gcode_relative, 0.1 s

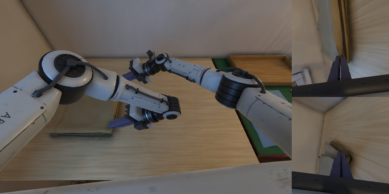R 619 86 839, 16 83 -54, -1 -54 -84, 2. L 372 109 840, 8 84 -54, -5 -53 -84, 4. Base. Head -6 54. Camera 142 -7 1344, 58 -6 -81, -10 -100 0

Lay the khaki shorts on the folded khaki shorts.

T1 G91 G1 X0.5 Y-1.9 Z-1.1 A0.0 B0.0 C0.0 S1.0
T2 G91 G1 X0.4 Y-2.0 Z-1.1 A0.0 B0.0 C0.0 S0.0
